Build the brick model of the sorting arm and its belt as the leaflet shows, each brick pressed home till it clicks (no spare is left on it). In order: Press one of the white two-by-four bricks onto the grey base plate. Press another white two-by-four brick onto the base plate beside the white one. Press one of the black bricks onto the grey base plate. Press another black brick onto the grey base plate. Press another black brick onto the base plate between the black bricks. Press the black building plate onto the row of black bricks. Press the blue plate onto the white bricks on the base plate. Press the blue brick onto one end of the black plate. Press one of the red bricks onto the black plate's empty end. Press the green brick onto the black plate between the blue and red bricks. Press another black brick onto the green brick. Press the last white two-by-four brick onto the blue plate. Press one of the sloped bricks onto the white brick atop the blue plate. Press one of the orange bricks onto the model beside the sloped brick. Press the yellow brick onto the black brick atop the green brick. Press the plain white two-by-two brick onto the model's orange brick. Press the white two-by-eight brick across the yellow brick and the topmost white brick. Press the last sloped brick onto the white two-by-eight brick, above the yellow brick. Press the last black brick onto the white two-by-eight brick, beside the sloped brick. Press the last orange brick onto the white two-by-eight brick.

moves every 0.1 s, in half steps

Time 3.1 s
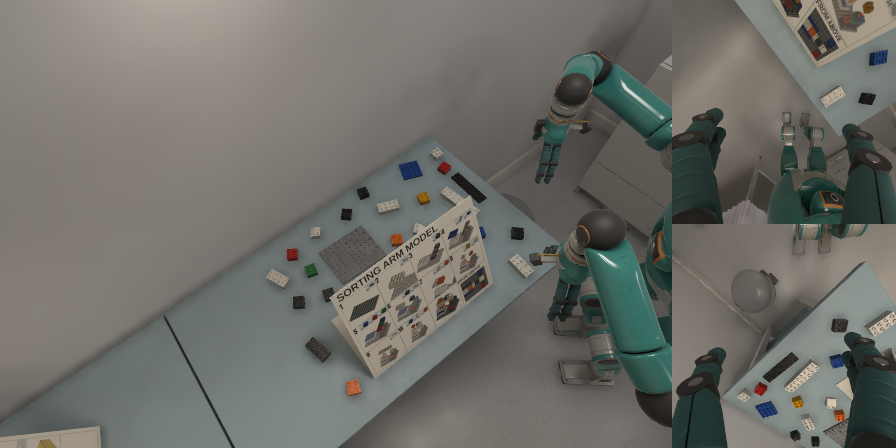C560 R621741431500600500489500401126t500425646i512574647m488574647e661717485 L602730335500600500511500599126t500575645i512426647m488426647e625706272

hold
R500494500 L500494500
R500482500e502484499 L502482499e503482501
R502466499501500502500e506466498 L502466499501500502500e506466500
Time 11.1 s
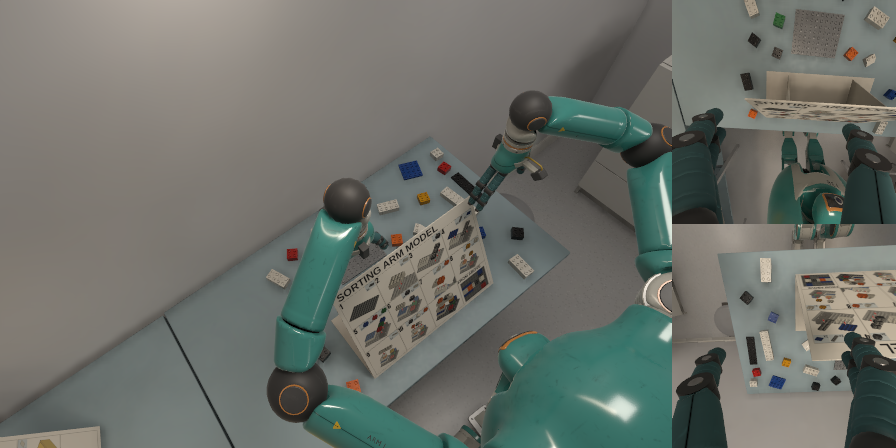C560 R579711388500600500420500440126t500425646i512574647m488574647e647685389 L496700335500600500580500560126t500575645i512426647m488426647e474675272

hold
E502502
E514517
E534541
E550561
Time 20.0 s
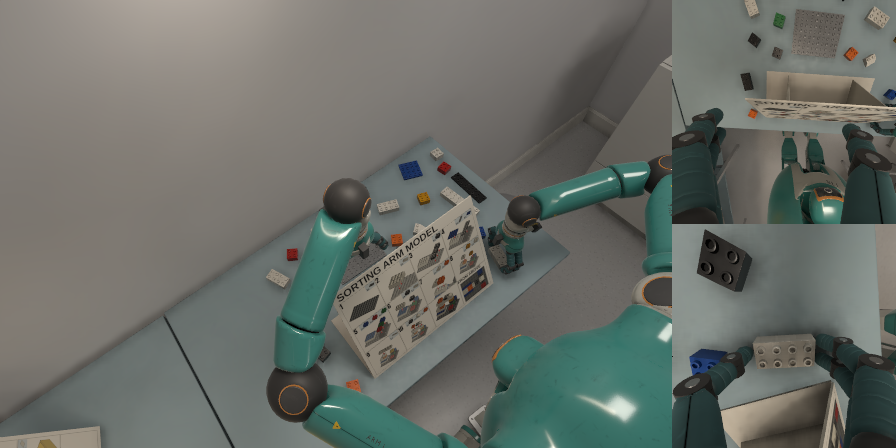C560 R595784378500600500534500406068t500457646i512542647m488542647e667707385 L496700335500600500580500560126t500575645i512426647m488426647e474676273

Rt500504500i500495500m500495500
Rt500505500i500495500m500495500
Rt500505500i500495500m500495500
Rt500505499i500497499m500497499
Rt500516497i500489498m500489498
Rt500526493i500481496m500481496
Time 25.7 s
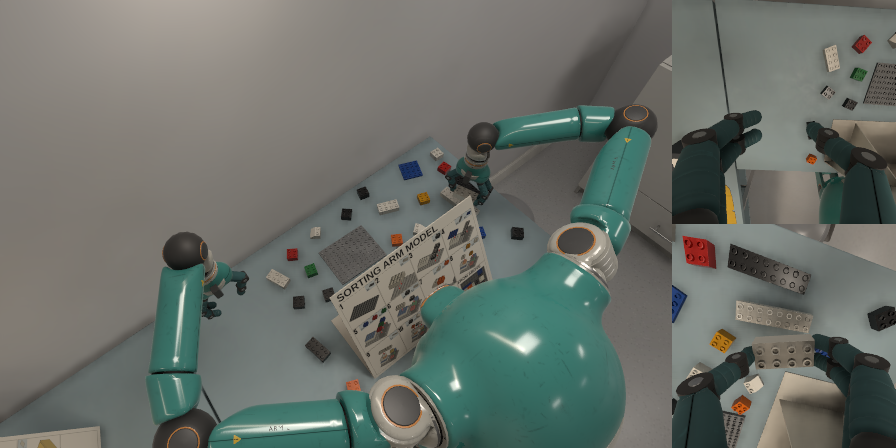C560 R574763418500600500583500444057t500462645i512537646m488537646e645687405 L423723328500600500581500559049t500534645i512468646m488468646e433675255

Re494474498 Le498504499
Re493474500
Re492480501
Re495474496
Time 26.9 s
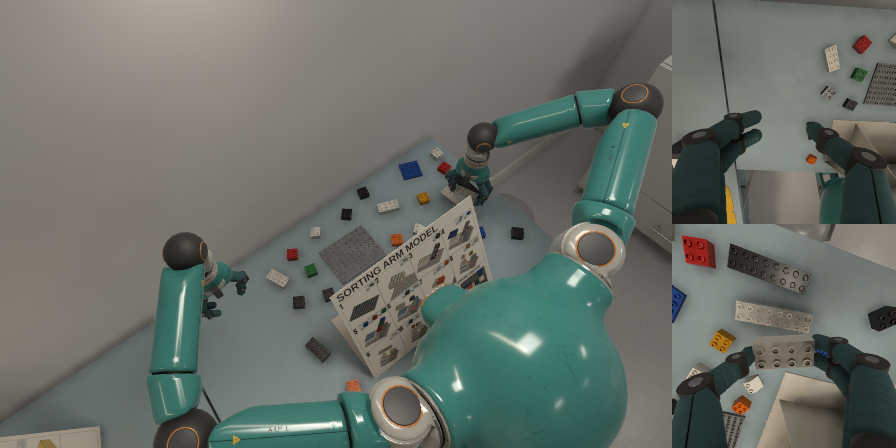C560 R574764418500600499583499444057t500462645i512537646m488537646e639672405 L423724328500600499581500559049t500534645i512468646m488468646e433676255

hold
hold
hold
hold
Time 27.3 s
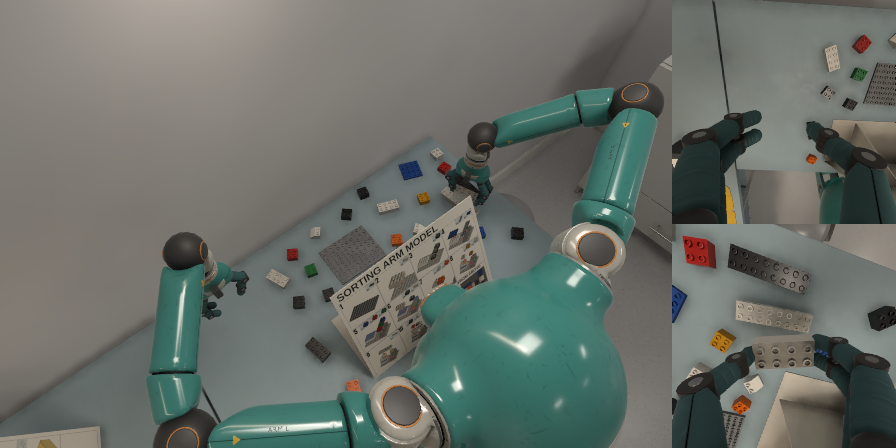C560 R574763418500600500583500444057t500462645i512537646m488537646e639671404 L423723328500600500581500559049t500534645i512468646m488468646e433675254

R486500502500494500500e494516508 Le496514502
R469500504500488500500
R451502506500482500500
R434494508502476501500
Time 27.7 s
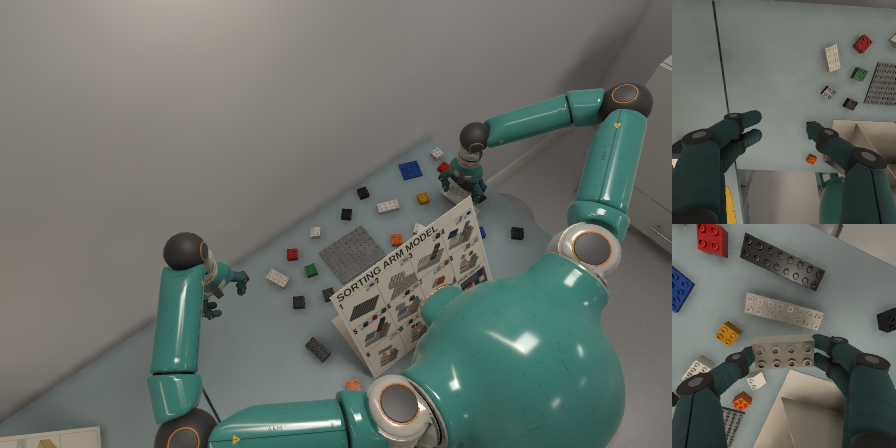C560 R567763419500600500587500451057t500462645i512537646m488537646e635673407 L423722328500600500581500559049t500534645i512468646m488468646e433677255

R426504505500470500500
R414502505500466500500e415500524
R409500502500466500500
R409502495500466500500
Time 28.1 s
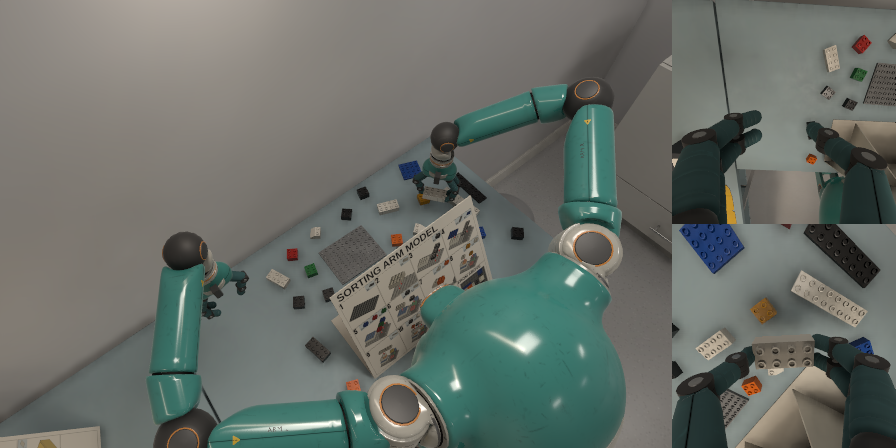C560 R550763420500600500596500473057t500462645i512537646m488537646e617673412 L423722328500600500581500559049t500534645i512468646m488468646e433676254

R413506483500466500500
R417504471502468501500e421502506
R421504459500472503500
R424504448500474500500
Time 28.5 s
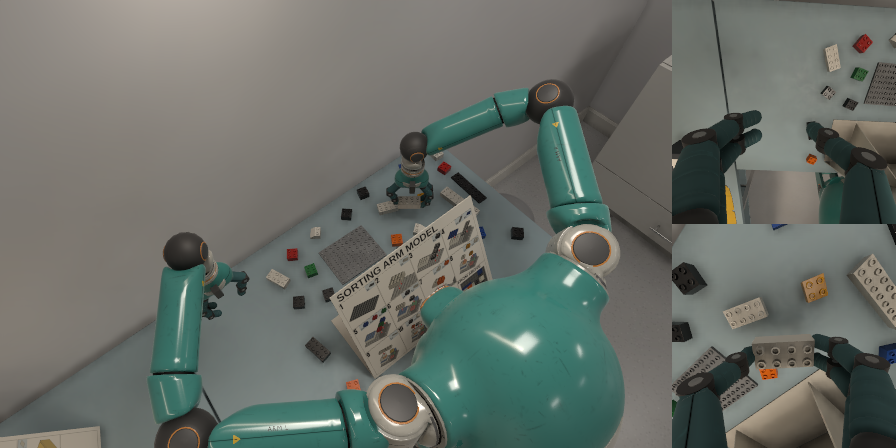C560 R532765414501600499600499497057t500462645i512537646m488537646e599675414 L423724328500600500581500559049t500534645i512468646m488468646e432678255

R424496445502472501500
R428508443502472501500
R429510445499474502500
R426506445499474502500e426508479
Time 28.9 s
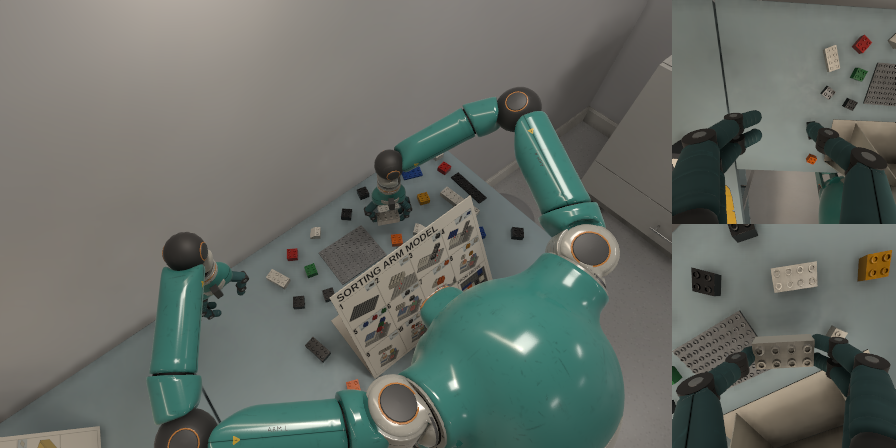C560 R515765402500600500598500518057t500462645i512537646m488537646e583677412 L423722328500600500581500559049t500534645i512468646m488468646e433678255

R428506443500474500500
R428506443502474501500
R430510443500474500500
R428506446499474502500
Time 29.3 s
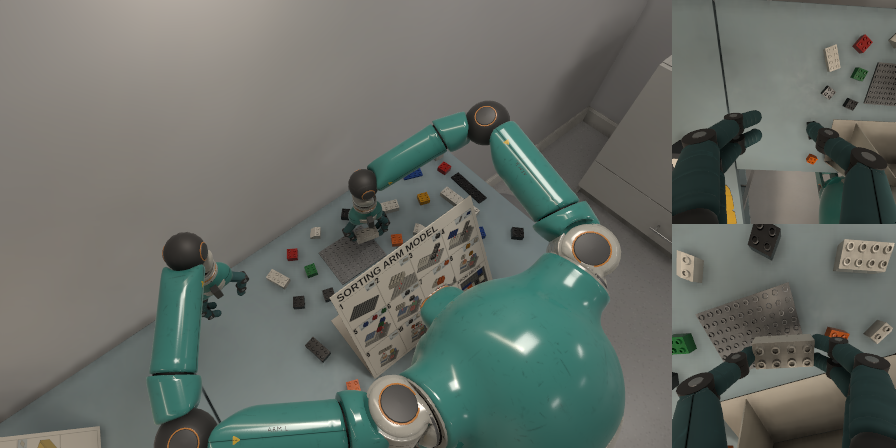C560 R500767390500600500593500537057t500462645i512537646m488537646e567680406 L423723328500600500581500559049t500534645i512468646m488468646e433677255

R430506447499474502500
R434510448502476501500
R442518454502478501500
R454528465500482500500
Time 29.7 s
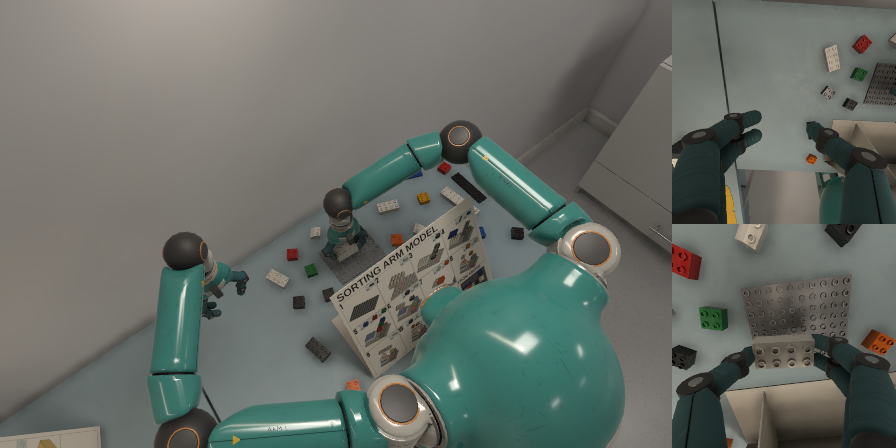C560 R485769379500600500585500553057t500462645i512537646m488537646e553685397 L423722328500600500581500559049t500534645i512468646m488468646e433677255

R474536481
R489538492500496503500
R497532498
R500518500500500500500e494504498
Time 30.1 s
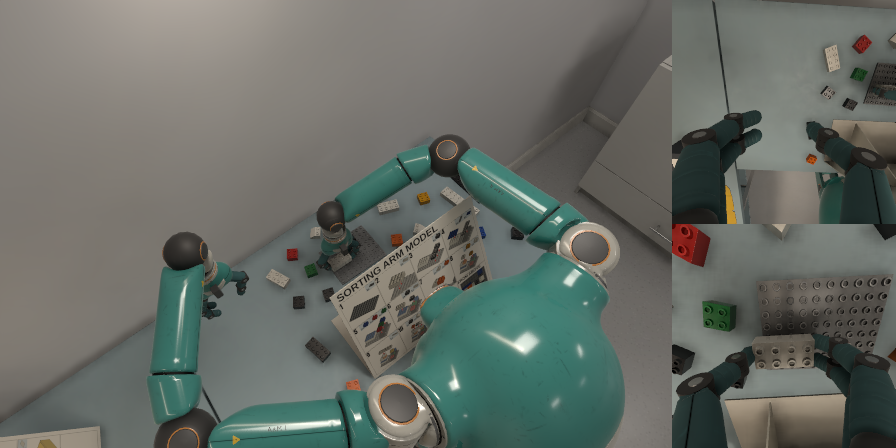C560 R481777376499600500582500557057t500462645i512537646m488537646e549691395 L423723328500600500581500559049t500534645i512468646m488468646e433677255

R500510500
R500506500
hold
hold
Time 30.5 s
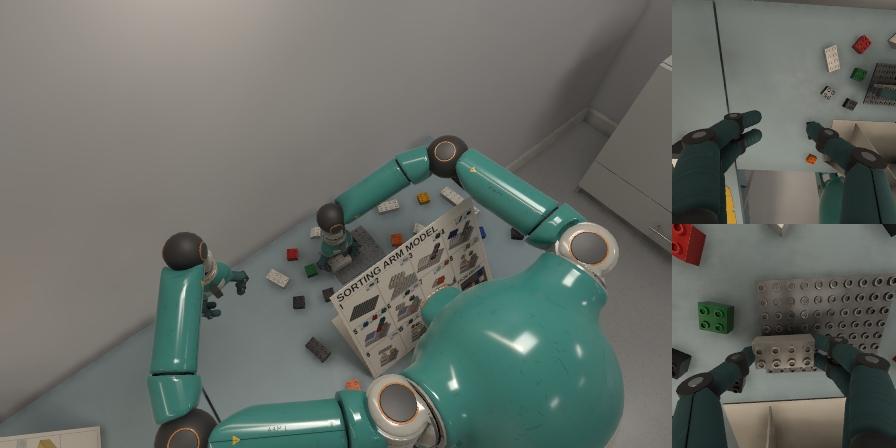C560 R482778376500600500582500557057t500462645i512537646m488537646e548691394 L423722328500600500581500559049t500534645i512468646m488468646e433678255

hold
hold
R503506500
R504510498
R506510499
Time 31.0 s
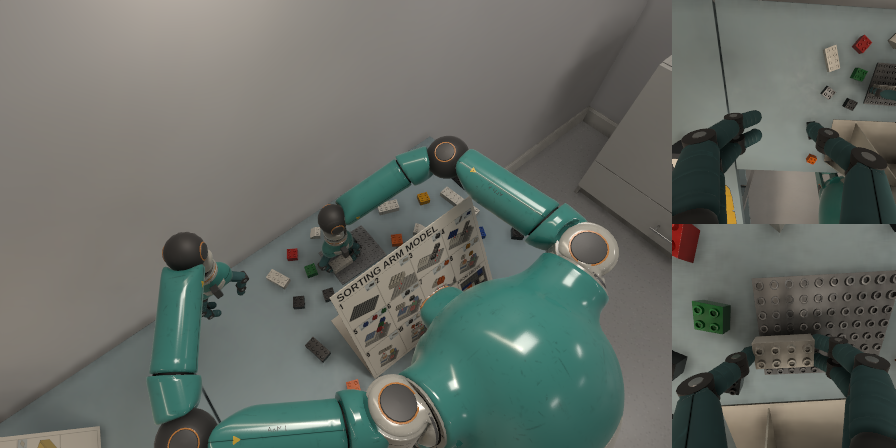C560 R482779376500600500582500557057t500462645i512537646m488537646e548692394 L423723328500600500581500559049t500534645i512468646m488468646e433678255

R504508498
R503506500
R501506498
hold
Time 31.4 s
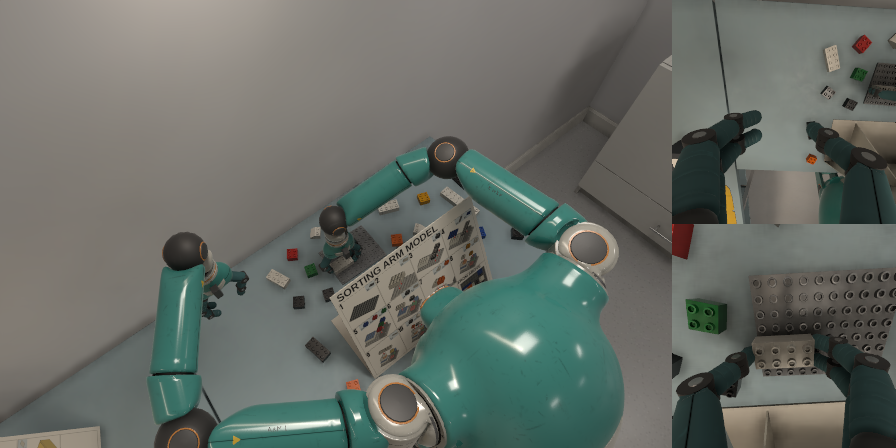C560 R483781375500600500582500557057t500462645i512537646m488537646e548692395 L423723328500600500581500559049t500534645i512468646m488468646e433678255

hold
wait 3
R500502500500502500500
R500504500
R500506500
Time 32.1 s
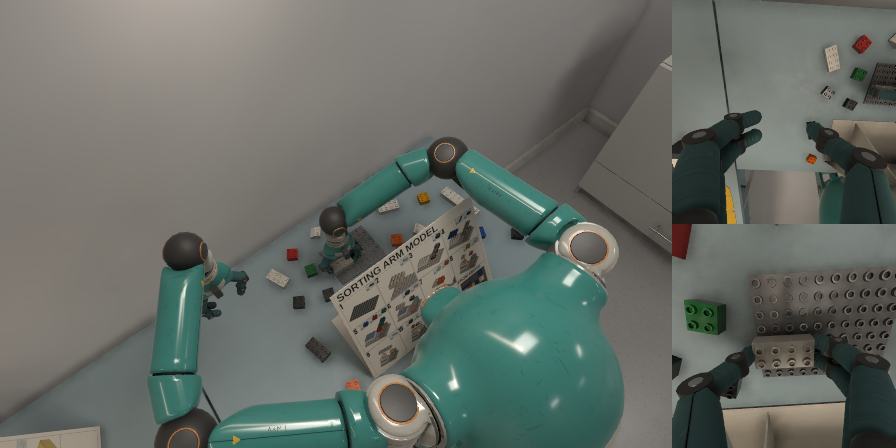C560 R483781375500600500583500556057t500462645i512537646m488537646e548692395 L423723328500600500581500559049t500534645i512468646m488468646e433678255

R500508500
R500508500
R500510500
R500512500
R500512500
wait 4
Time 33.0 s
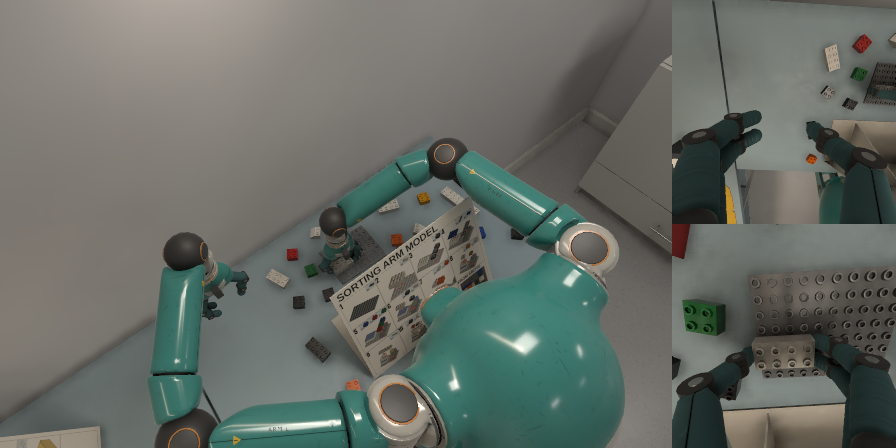C560 R483782375500600500583500556057t500463645i512537646m488537646e548693394 L424723328500600500581500559049t500534645i512468646m488468646e433678255

hold
R500514500
R500516500
R502516501
R502518501
R502520501
hold
R502522501
hold
R502524501
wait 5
R502526501
R502528501
R502530501
hold
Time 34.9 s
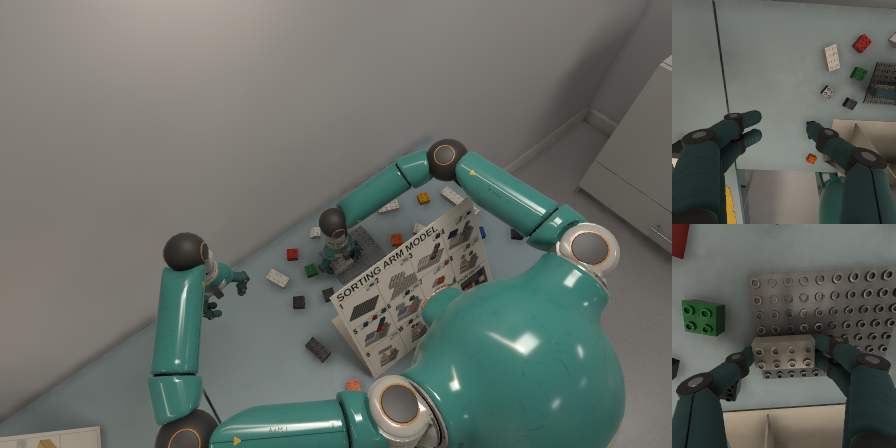C560 R482782375500600501583499556057t500463645i512537646m488537646e548693394 L424722327500600500581500559049t500534645i512468646m488468646e433678255

R502532501
R502534501
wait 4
R502534501
hold
hold
R502536501
hold
R502538501
R502540501
hold
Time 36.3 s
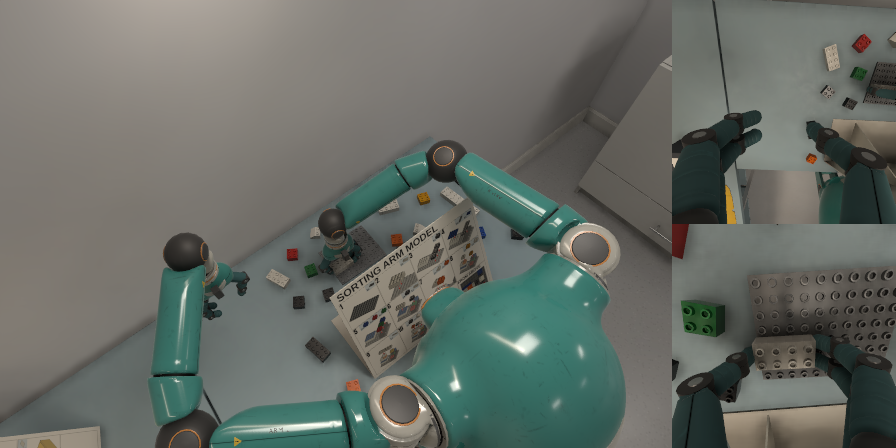C560 R482782375501600502583499556057t500463645i512537646m488538646e547693393 L424722327500600500581500559049t500534645i512468646m488468646e433678255

R502542501
hold
hold
R502542501
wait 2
R503534502
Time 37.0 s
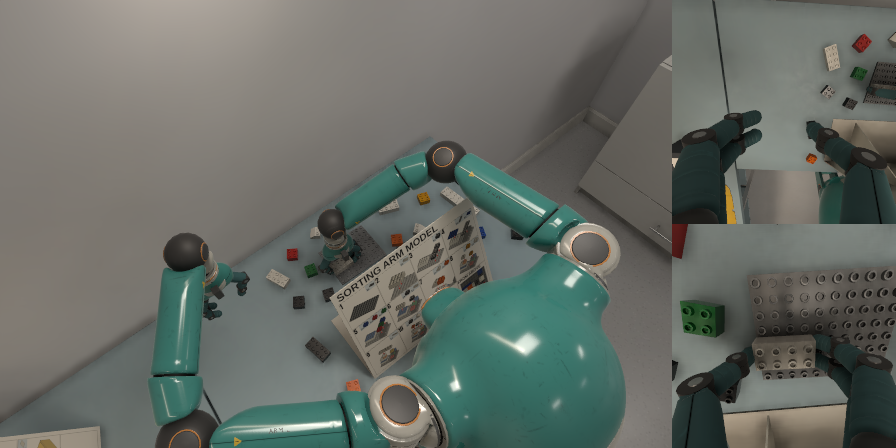C560 R482782375501600502583498556057t500463645i512537645m488538645e547694393 L424722327500600500581500559049t500534645i512468646m488468646e433678255

R503526502
R503518502
R503508502
R502504501
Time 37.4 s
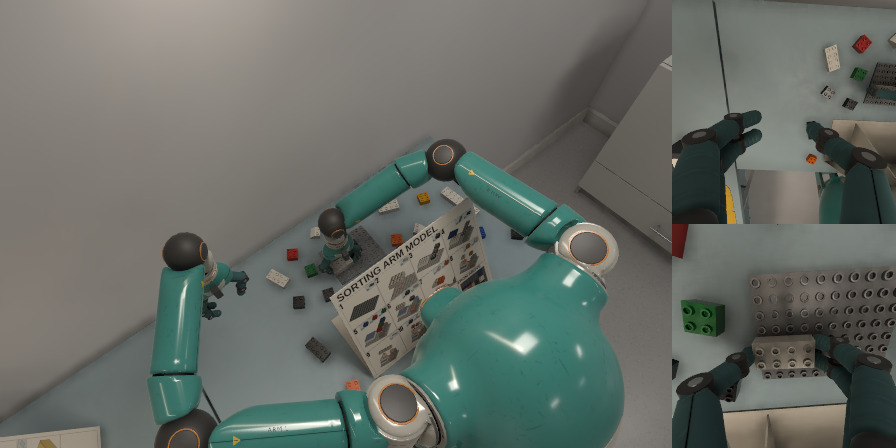C560 R482782375501600501582499557057t500463645i512537646m488537646e548693394 L423722328500600500581500559049t500534645i512468646m488468646e433678255

R500500503t500522495i500482497m500482497
R500498503t500508499i500494500m500494500
Rt500499500i500501500m500501500
Rt500498500i500502500m500502500
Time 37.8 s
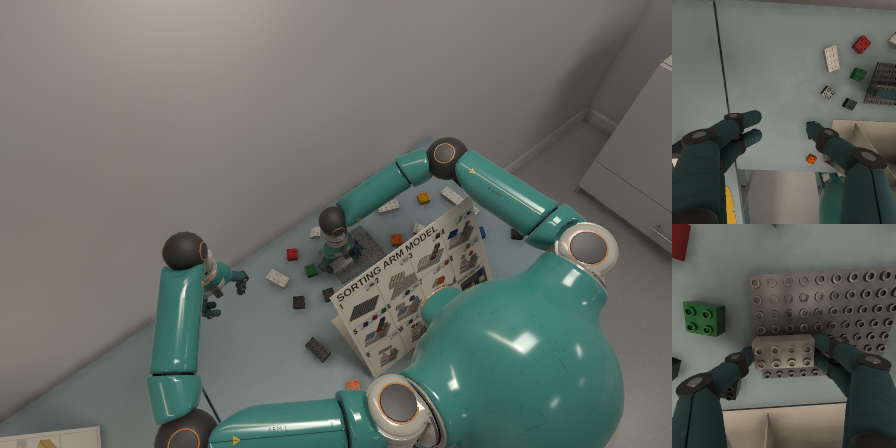C560 R483781376500600500583500556059t500461645i512538646m488538646e548693395 L423722328500600500581500559049t500534645i512468646m488468646e433678255

Rt500498500i500503500m500503500
Rt500497500i500504500m500504500
Rt500495500i500505500m500505500
hold
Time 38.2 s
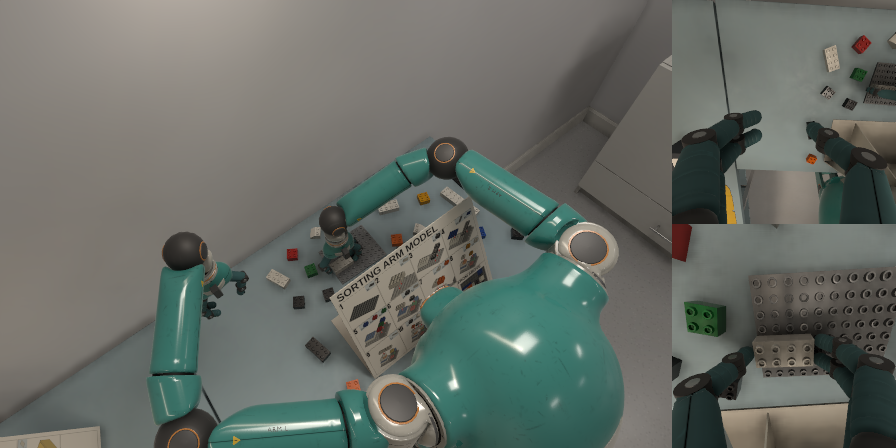C560 R482781376500600500583500556065t500458645i512541646m488541646e548693395 L423722328500600500581500559049t500534645i512468646m488468646e433678255

Ri500502500
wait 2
R501502498
R501498498
R501496498
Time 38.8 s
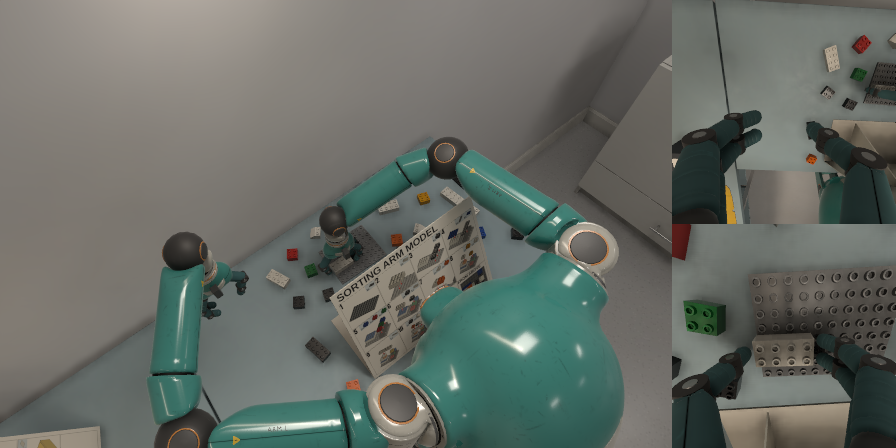C560 R483781376500600500583500556072t500455645i512544646m488544646e549693395 L423722328500600500581500559049t500534645i512468646m488468646e433678255

R500496500
hold
hold
Rt500505500i500496500m500495500
Ri500495500
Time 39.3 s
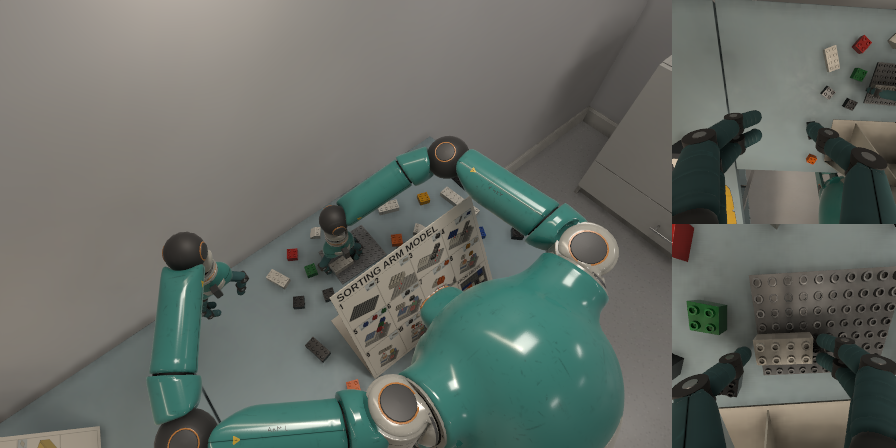C560 R483780376500600500583500556071t500455645i512543646m488543646e549692395 L423722328500600500581500559049t500534645i512468646m488468646e433678255

Rt500505500i500495500m500495500
Rt500505500i500495500m500495500
Rt500505500i500495500m500495500
Rt500500501i500499500m500495500
Rt500510499i500493500m500493500
Rt500521496i500485498m500485498
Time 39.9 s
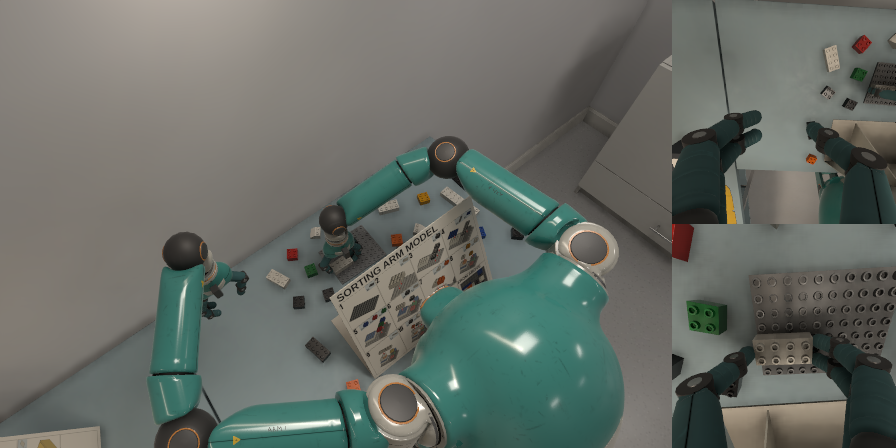C560 R483780376500600500583500556059t500461646i512537647m488537646e549692395 L423722328500600500581500559049t500534645i512468646m488468646e433678255

Rt500531491i500478495m500479495
Rm500478495
Rt500530491i500476495m500476495
hold
hold
R500502500
R500504500
R500508497
R500510497
R500510500
R500512500
R501514498
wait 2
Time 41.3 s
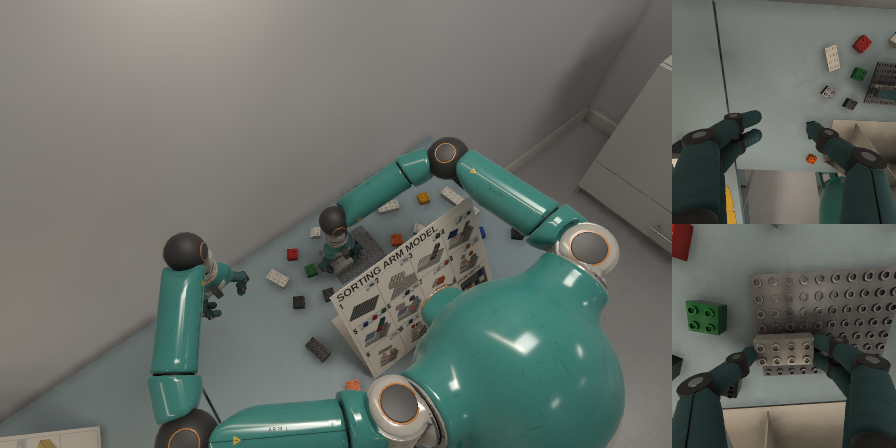C560 R483781376500600500583500556057t500463645i512537646m488537646e548692394 L423723328500600500581500559049t500534645i512468646m488468646e433678255

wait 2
R501518498
R501522498
R501524498
R501524498
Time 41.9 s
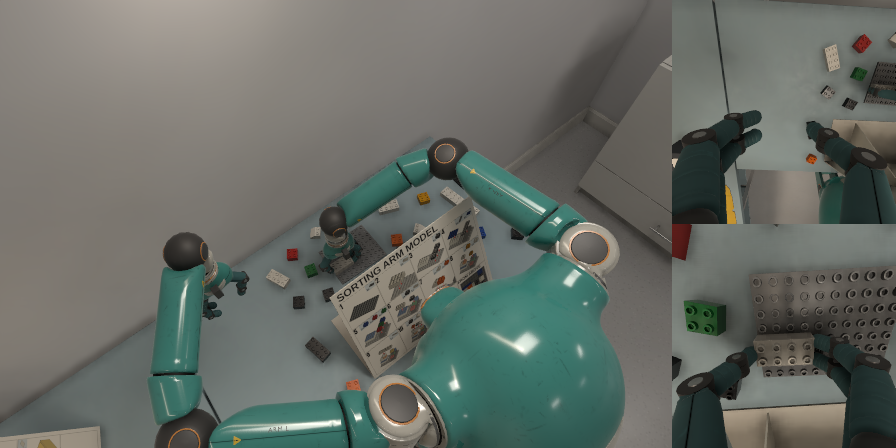C560 R482781375500600500583500556057t500463645i512538646m488538646e548693394 L424722328500600500581500559049t500534645i512468646m488468646e433678255

R503526500
R503528500
R503530500
R503532500
R503532500
R503534500
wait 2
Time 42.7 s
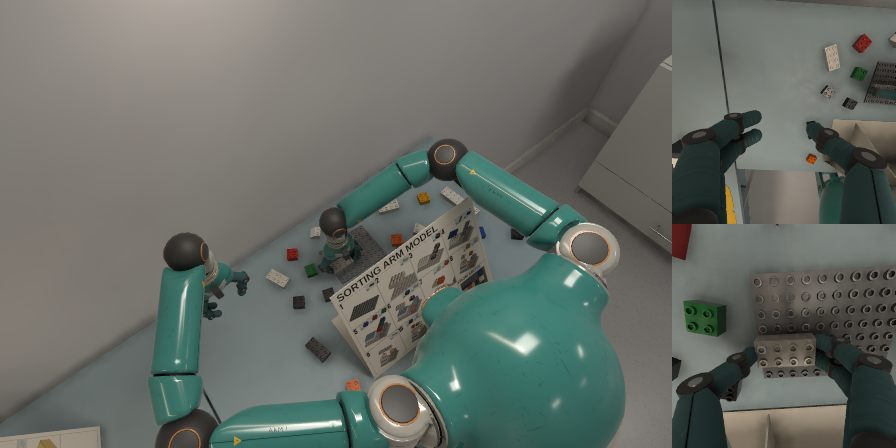C560 R482782375499600501583500556057t500464644i512538646m488538646e548693394 L424723327500600500581500559049t500534645i512468646m488468646e433678255

hold
R503524500
R503516500
R504506501
R504500501t500521495i500481497m500481497
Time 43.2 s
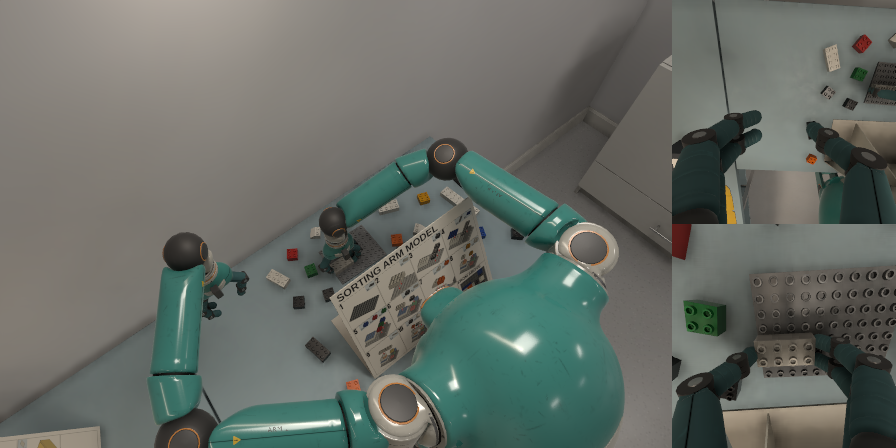C560 R482781375500600500583500556057t500464644i512538646m488538646e548693395 L423723328500600500581500559049t500534645i512468646m488468646e433678255

R503500500t500508499i500494500m500494500
Rt500499500i500501500m500501500
Rt500499500i500502500m500502500
Rt500498500i500503500m500503500
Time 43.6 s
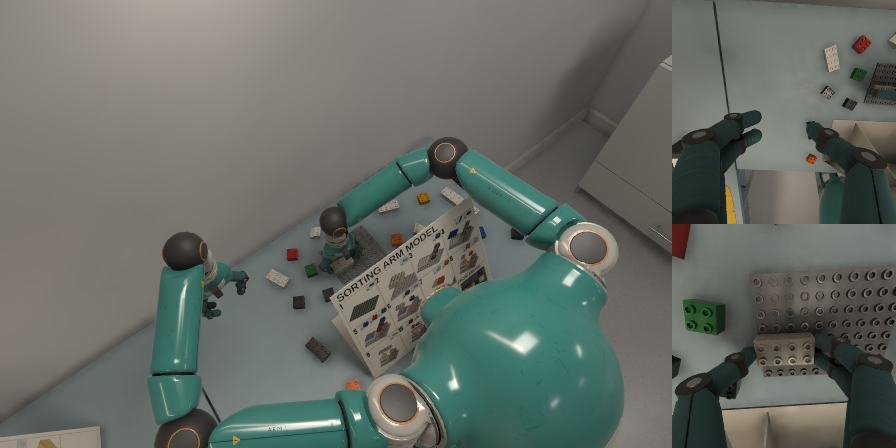C560 R483781375500600500583500556062t500461645i512541646m488541646e549693395 L423722328500600500581500559049t500534645i512468646m488468646e433678255

Rt500497500i500504500m500504500
Rt500490500i500508500m500508500
Ri500506500m500506500
Rt500494501
Ri500501500m500501500
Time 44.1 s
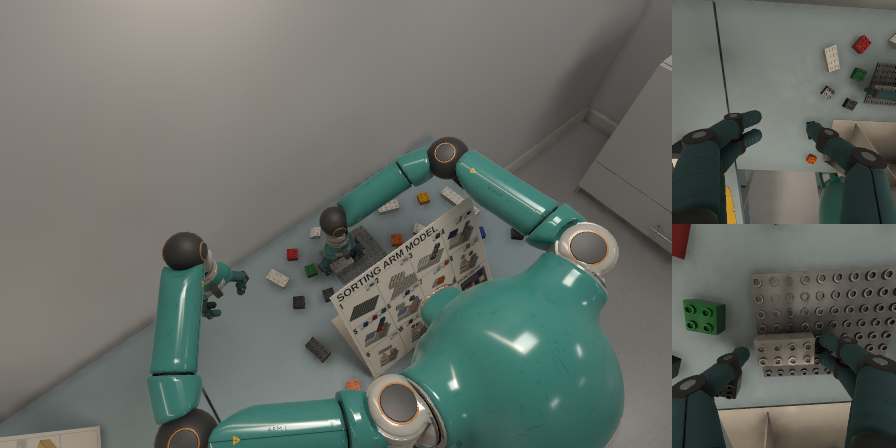C560 R483781375500600500583500556078t500452645i512547647m488547646e549693395 L423722328500600500581500559049t500534645i512468646m488468646e433678255

hold
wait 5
R500490500t500499500i500501500m500501500
R500474500
R500458503
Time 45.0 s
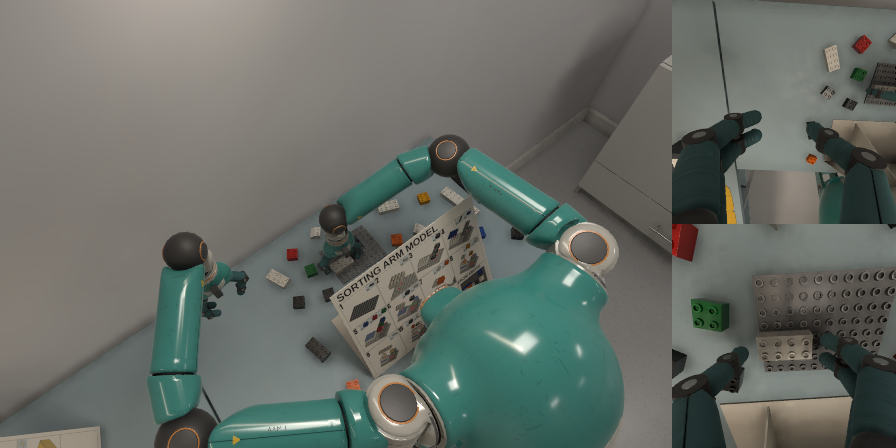C560 R483777375500600500583500556079t500451646i512547647m488548646e549691395 L423722328500600500581500559049t500534645i512468646m488468646e433678255

R504452508500502500500
R521458528500506500500
R537468548500510500500
R548482563500514500500e552476534
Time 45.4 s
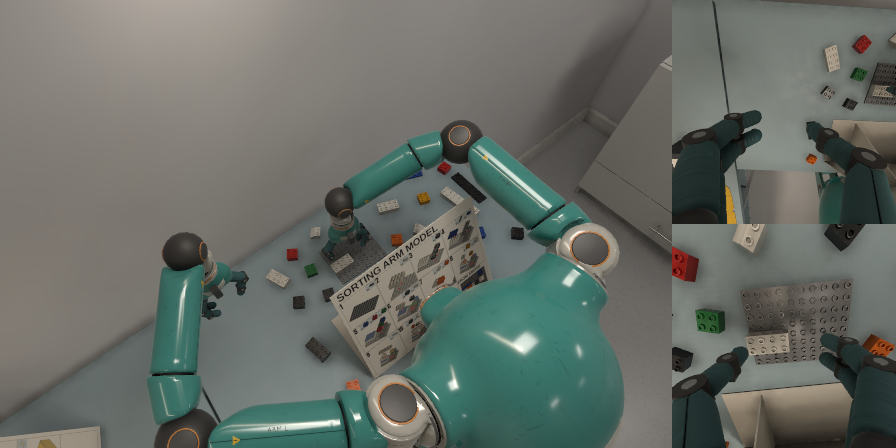C560 R488769383499600500586500552079t500451646i512548647m488548646e555685399 L423722328500600500581500559049t500534645i512468646m488468646e433678255

R551496566498514499500
R550502567498514499500
R548506566498514499500
R547502568500514500500
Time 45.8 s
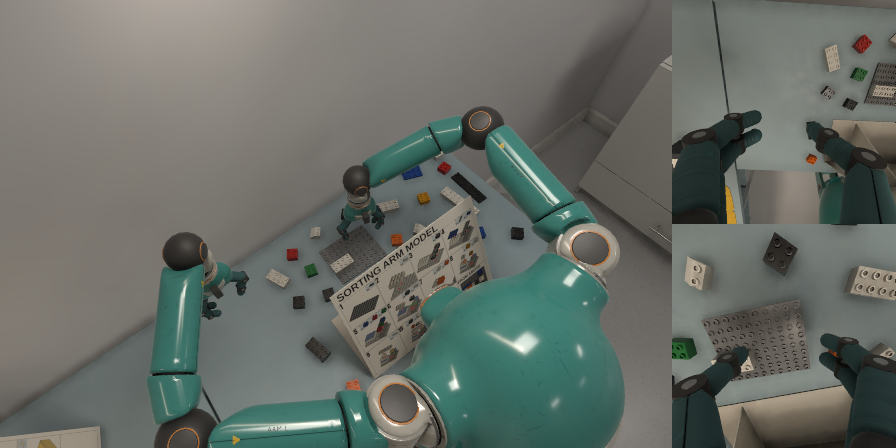C560 R499769397499600499591501542079t500451646i512548647m488548646e567683406 L423723328500600500581500559049t500534645i512468646m488468646e433677255

R550504567501514498500
R551504568501514498500
R550504567500514500500
R549502564500514500500
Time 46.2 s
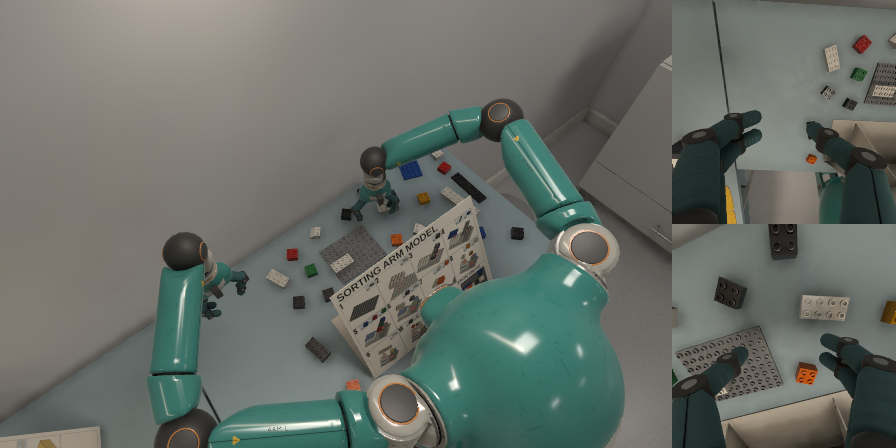C560 R510770412500600500595500532079t500451646i512548647m488548646e578683411 L423722328500600500581500559049t500534645i512468646m488468646e433677255

R547502560500512500500e543494512
R540502553500510500500
R531506546500510500500
R522514531
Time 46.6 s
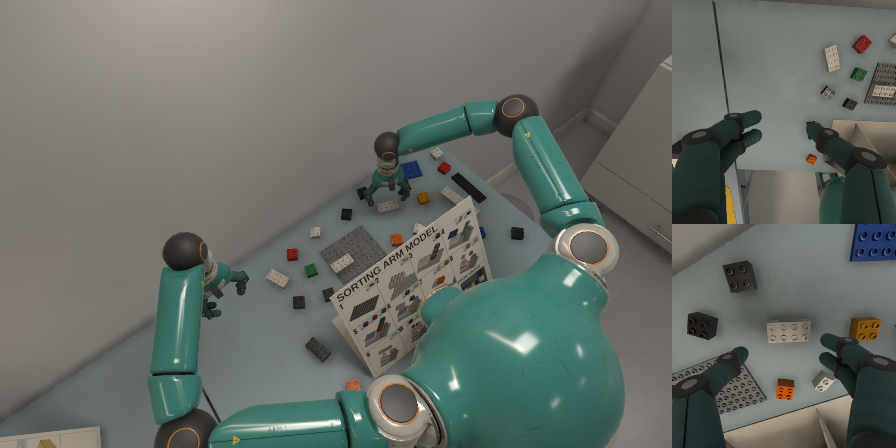C560 R518771423499600500597501525079t500451646i512548647m488548646e586683414 L423722328500600500581500559049t500534645i512468646m488468646e433677255

R514522518501504498500
R508522509
R502516501
R500510500
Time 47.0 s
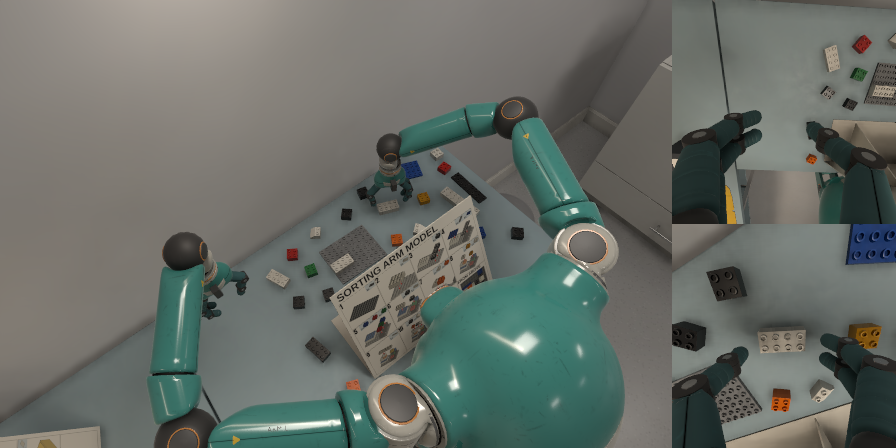C560 R519775424500600500597500524079t500451646i512548647m488548646e587686414 L423722328500600500581500559049t500534645i512468646m488468646e433677255

R500506500
hold
R498502499
hold
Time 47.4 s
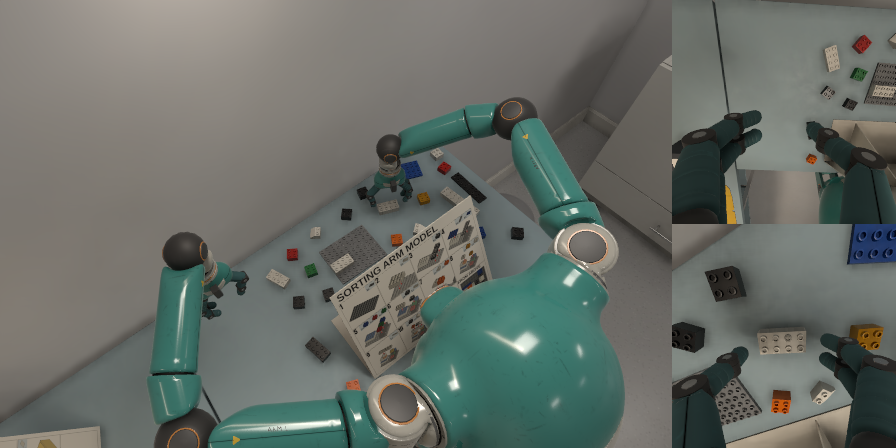C560 R519775424500600500597500524079t500451646i512548647m488548646e587686414 L423722328500600500581500559049t500534645i512468646m488468646e433677255

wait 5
R500498500
hold
hold
hold
R500508500
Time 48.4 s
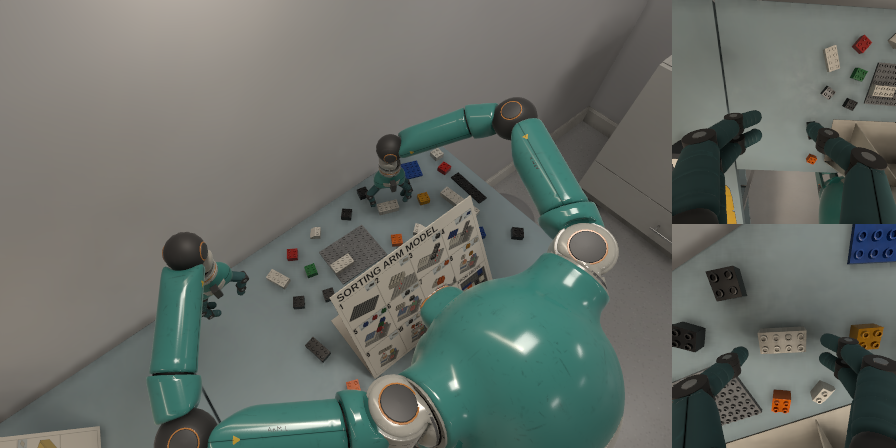C560 R519775424500600500597500524079t500451646i512548647m488548646e587686414 L423723328500600500581500559049t500534645i512468646m488468646e433677255

R497518500
R497522500
R497520500
R499518502
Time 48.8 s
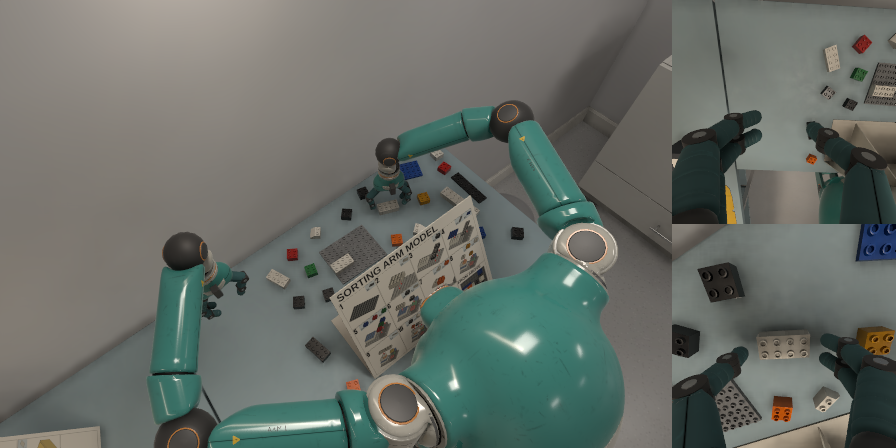C560 R519779424500600500597500524079t500451646i512548647m488548646e585688414 L423723328500600500581500559049t500534645i512468646m488468646e433677255

R500516500
R500512500
R500510500
hold
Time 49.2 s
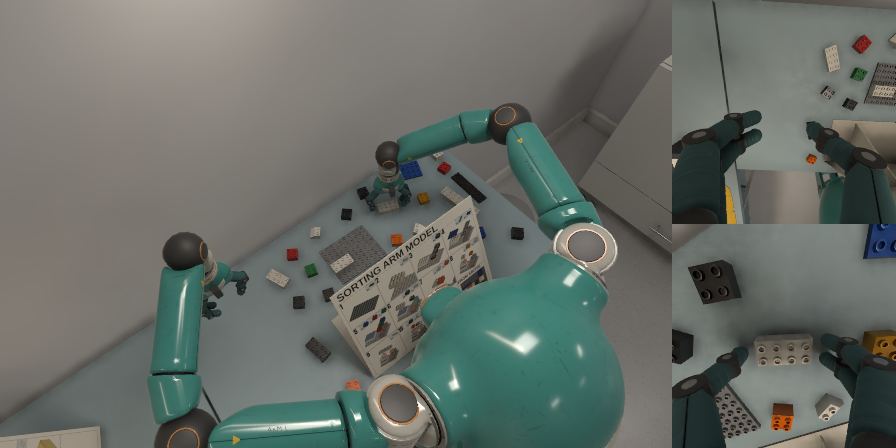C560 R519782425500600500597500524079t500451646i512548647m488548646e585690414 L423723328500600500581500559049t500534645i512468646m488468646e433677255

hold
Rt500504500i500496500m500496500
Rt500505500i500495500m500495500
Ri500495500m500495500
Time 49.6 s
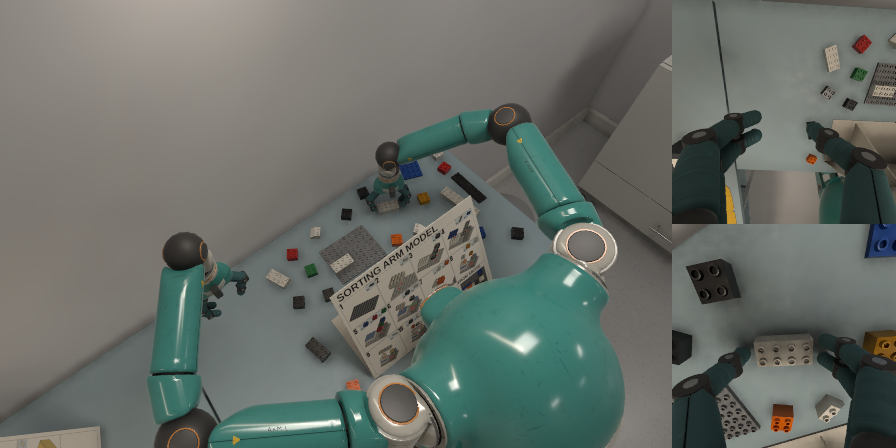C560 R519782425500600500597500524073t500455646i512544647m488544646e585690414 L423723328500600500581500559049t500534645i512468646m488468646e433677255

Rt500503500i500495500m500495500
Ri500495500m500495500
Rt500504500i500495500m500495500
Rt500504500i500495500m500495500
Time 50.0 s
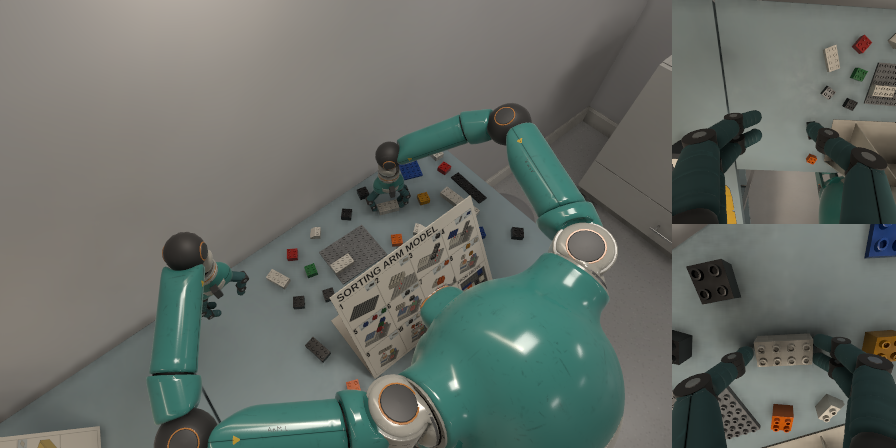C560 R519782425500600500597500524066t500457646i512540647m488540646e585690414 L423723328500600500581500559049t500534645i512468646m488468646e433677255

Rt500505500i500495500m500495500
Rt500505500i500495500m500495500
Ri500497500m500497500
Rt500516497i500489498m500489498
Rt500526493i500481496m500481496
Rt500529492i500477495m500478495
Rt500530492i500476495m500476495
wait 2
